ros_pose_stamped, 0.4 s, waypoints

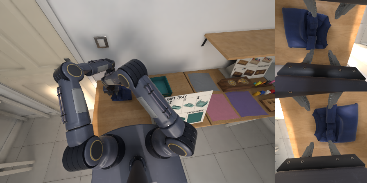R 480 146 103, 11 7 -99, 0 -100 -7, 50. L 598 142 106, -3 7 -100, 1 100 7, 50. Base. Head -8 58. Camera 42 -8 808, 52 -7 -85, -14 -99 0
right_pose: {position: {x: 0.4802, y: 0.1461, z: 0.1030}, orientation: {x: -0.998, y: 0.000, z: -0.054, w: 0.035}}
right_gripper: {position: 0.0503}
left_pose: {position: {x: 0.5977, y: 0.1424, z: 0.1056}, orientation: {x: -0.002, y: -0.999, z: -0.037, w: 0.017}}
left_gripper: {position: 0.0497}
base: {forward: 0.0000, left: 0.0000, turn_left: 0.000}
head: {pan: -0.138, tilt: 1.011}

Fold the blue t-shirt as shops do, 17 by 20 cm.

right_pose: {position: {x: 0.4787, y: 0.0768, z: 0.0935}, orientation: {x: -0.998, y: 0.001, z: -0.051, w: 0.048}}
right_gripper: {position: 0.0451}
left_pose: {position: {x: 0.5950, y: 0.0763, z: 0.0942}, orientation: {x: 0.002, y: -0.999, z: -0.047, w: 0.018}}
left_gripper: {position: 0.0457}
base: {forward: 0.0000, left: -0.0001, turn_left: 0.000}
head: {pan: -0.140, tilt: 1.011}
